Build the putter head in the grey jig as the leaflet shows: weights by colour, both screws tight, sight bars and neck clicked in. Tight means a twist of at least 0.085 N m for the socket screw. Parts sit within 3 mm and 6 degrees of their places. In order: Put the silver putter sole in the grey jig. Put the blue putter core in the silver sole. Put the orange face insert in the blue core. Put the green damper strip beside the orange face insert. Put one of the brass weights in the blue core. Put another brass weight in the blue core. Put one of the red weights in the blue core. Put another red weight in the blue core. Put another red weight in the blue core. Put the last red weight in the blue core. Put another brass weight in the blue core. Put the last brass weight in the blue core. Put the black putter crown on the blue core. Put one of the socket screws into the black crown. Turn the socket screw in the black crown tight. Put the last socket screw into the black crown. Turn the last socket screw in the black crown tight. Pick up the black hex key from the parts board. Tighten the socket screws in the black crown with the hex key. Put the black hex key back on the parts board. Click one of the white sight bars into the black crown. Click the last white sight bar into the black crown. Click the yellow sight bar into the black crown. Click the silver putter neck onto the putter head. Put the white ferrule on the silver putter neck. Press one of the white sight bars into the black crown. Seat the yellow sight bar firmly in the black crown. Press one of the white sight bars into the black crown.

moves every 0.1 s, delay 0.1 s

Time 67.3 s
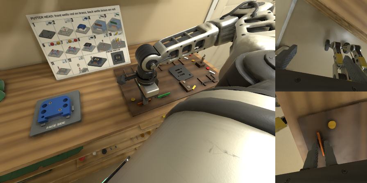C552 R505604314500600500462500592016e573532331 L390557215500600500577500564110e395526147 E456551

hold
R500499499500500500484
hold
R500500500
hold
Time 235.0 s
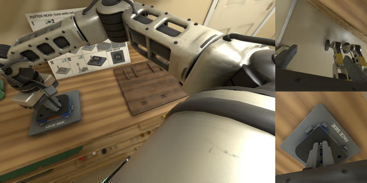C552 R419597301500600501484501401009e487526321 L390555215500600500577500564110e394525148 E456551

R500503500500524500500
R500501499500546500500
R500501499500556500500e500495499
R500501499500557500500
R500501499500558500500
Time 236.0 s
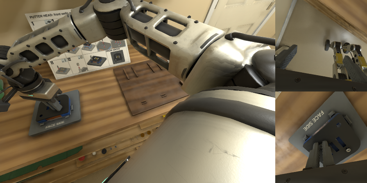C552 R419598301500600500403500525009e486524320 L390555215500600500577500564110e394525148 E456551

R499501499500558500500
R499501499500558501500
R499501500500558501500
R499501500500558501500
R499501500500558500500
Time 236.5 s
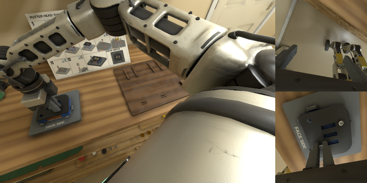C552 R419598301500600500489500599009e485520320 L390556215500600500577500564110e394525148 E456551

R499501500500557500500e498492496
R499501500500558501500
R499501500500558501500
R499501500500558500500
R500501500500558500500
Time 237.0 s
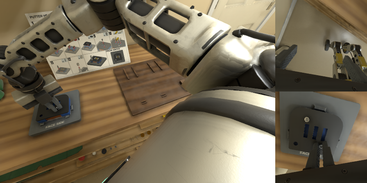C552 R419598301500600500583500556009e484516318 L390555215500600500577500564110e394525148 E456551

R500501500500558500500
R500501500500558500500e497490494
R500501500500558500500
R500501500500554500500
R500501500500533500500
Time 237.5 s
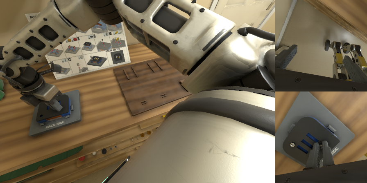C552 R419598301500600500593500462009e483513316 L390556215500600500577500564110e394525148 E456551

R500501500500512500514
R500501500500502500508
R500500500500496500500
R500500500500475500500
R500500500500454500500
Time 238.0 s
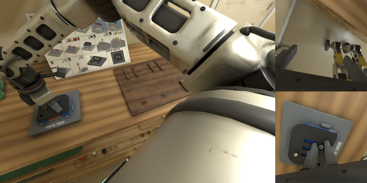C552 R419598301500600500578501438017e483512315 L390556215500600500577500564110e394525148 E456551

R500499500500444500500
R500499500500442500500
R500500500500442500500
R499500501500442500500
R499500500500442500500
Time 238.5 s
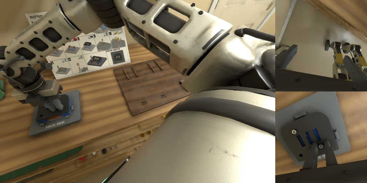C552 R419598301500600500591500542017e485517318 L390556215500600500577500564110e395525148 E456551

R499500500500442500500
R500500500500442500500e500504501
R500500500500442500500
R500500500500442500500
R500500500500442500500
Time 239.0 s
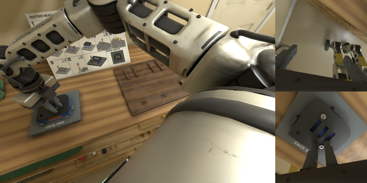C552 R419598301500600500516500599017e485520319 L390556215500600500577500564110e394525148 E456551

R500500500500442501500
R500500500500442501500
R500500500500443500500
R500500500500443500500
R500500500500442500500
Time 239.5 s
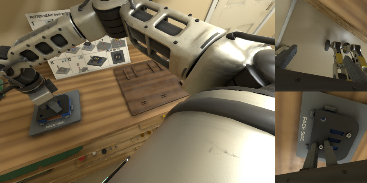C552 R419598301500600500414500551017e486524321 L390555215500600500577500564110e394525148 E456551

R501500500500442500500e499501500
R500500500500442500500
R500500499500442500500
R500500500500442500500
R500500500500442500500
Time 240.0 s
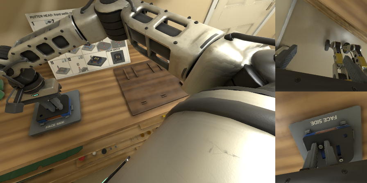C552 R419598301500600500410500457017e486525321 L390556215500600500577500564110e394525148 E456551

R500500500500442500500
R500500500500446500500
R500500500500466500500
hold
hold
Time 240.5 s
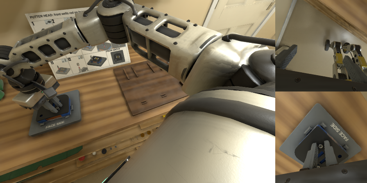C552 R419598301500600500484500401017e487527321 L390556215500600500577500564110e394525148 E456551

hold
R500500501501500500500
hold
R500499500500500500500
R500499500500500500483
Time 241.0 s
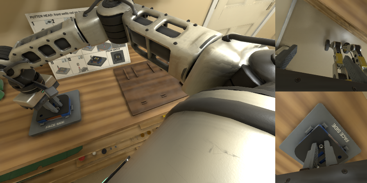C552 R419598301500600501484501401017e487527321 L390556215500600500577500564110e394525148 E456551

hold
hold
hold
R500500500500504500500
R500501500500524500500
R500501500500546500500e500495499
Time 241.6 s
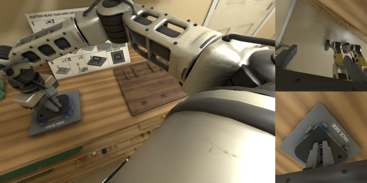C552 R419598301500600500477500403009e487527321 L390556215500600500577500564110e394525148 E456551

R500501500500556500500
R500501500500558500500
R500501500500558500500
R500501500500558500500
R500501500500558500500
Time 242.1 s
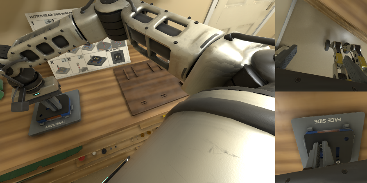C552 R419597301500600500408500461009e486525321 L390555215500600500577500564110e394525148 E456551

R500500500500558500500
R500500500500558500500e500494499
R500500500500558500500
R500500500500557500500
R500500500500558500500
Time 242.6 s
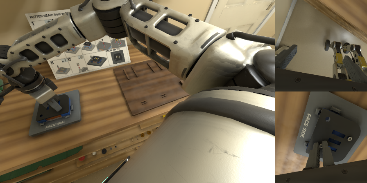C552 R419598301500600500423501564009e486523320 L390555215500600500577500564110e394525148 E456551

R499501500500558500500e499491497
R499501500500558500500
R499501500501558500500
R499501500501558500500
R499501500500558500500
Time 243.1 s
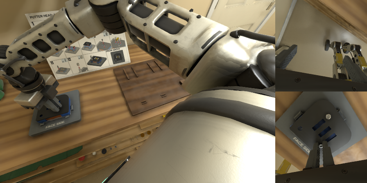C552 R419598301500600500532500595009e485519319 L390555215500600500577500564110e394525148 E456551

R499501501500558501500
R499500501500558500500
R500500501500558500500
R500501501501558500500
R500501501501558500500
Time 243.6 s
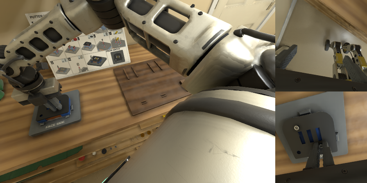C552 R419598301500600499596500526009e484516318 L390555215500600500577500564110e394525148 E456551

R500501501500557500500
R500500501500553500500e496490493
R500500501500534500500
R500500501500513500514
R500500501500502500508
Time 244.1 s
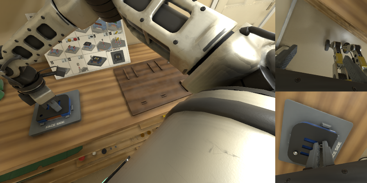C552 R419598301500600500578500438009e483512315 L390556215500600500577500564110e395525148 E456551

R500500500500495500500
R500500499500475500500
R500501499500454500500
R501501500501444500500
R500500500501442500500
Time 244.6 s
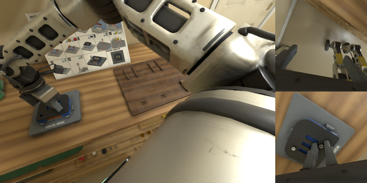C552 R419598301500600500597500478017e484514317 L390555215500600500577500564110e394525148 E456551

R500499500500442500500
R500500500500442500500
R500500500500442500500
R500500500500442500500
R500500500500443500500
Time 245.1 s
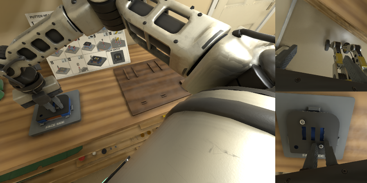C552 R419598301500600500572500569017e485518319 L390555215500600500577500564110e394525148 E456551

R500500500500442500500e500504501
R500500500500442500500
R500500500500442500500
R500500500500442500500
R500500500500442500500
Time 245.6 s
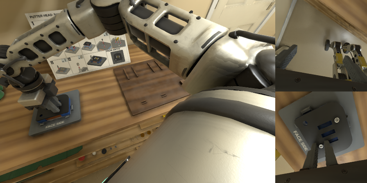C552 R419598301500600500462500593017e486522320 L390555215500600500577500564110e394525148 E456551

R500500500500442500500
R500500500500442500500
R500500500500443500500
R500500500500443500500e500500500
R500500500500442500500
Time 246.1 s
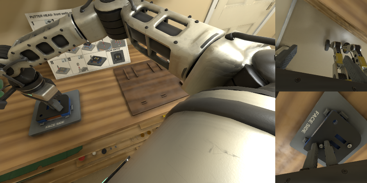C552 R419598301500600500400500510017e486524321 L390555215500600500577500564110e394525148 E456551

R500500500500442500500
R500501500500442500500
R500500500500442500500
R500500500500442500500
R500500500500446500500
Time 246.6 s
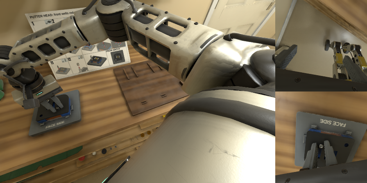C552 R419598301500600500445500416017e487526322 L390556215500600500577500564110e394525148 E456551

R500500500500466500500
hold
hold
R500500500500500500500
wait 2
R500500500500500500483
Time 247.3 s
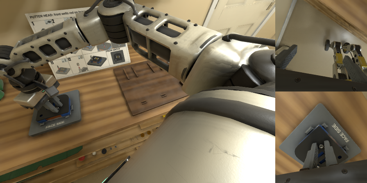C552 R419598301500600500484500401017e487527322 L390556215500600500577500564110e394525148 E456551

hold
hold
hold
R500500500500513500500
R500500500500536500500
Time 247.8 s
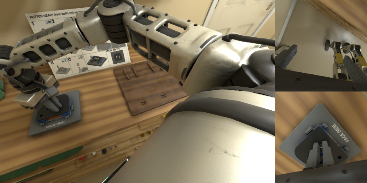C552 R419598301500600500482500402009e487527322 L390556215500600500577500564110e394525148 E456551

R500500500500552499500e499494498
R500500500500557499500
R500500499500558500500
R500500499500558500500
R500500499500558500500
